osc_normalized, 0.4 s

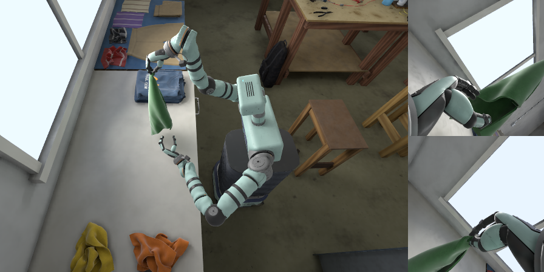R 602 -92 1335, 26 0 -97, 97 0 26, 0, tips 10 38 103, 18 48 104, 3 39 103. L 567 17 984, 2 -95 30, -100 -2 -2, 44, tips 13 -11 105, 17 -68 106, 3 -68 106. Base. Camera 475 600 1932, -9 -53 -85, -100 7 6

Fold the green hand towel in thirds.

[0.000, 0.000, 0.000, 0.000, 0.000, 0.000, 1.00, 0.000, 0.000, 0.000, 0.000, 0.000, 0.000, 0.000, 0.000, 0.000, 0.005, -0.041, -0.001, 0.298, 0.014, -0.024, -0.09, 0.000, 0.000, 0.000, 0.000, 0.000, 0.000, 0.000, 0.000, 0.000, 0.000, 0.000, 0.000]
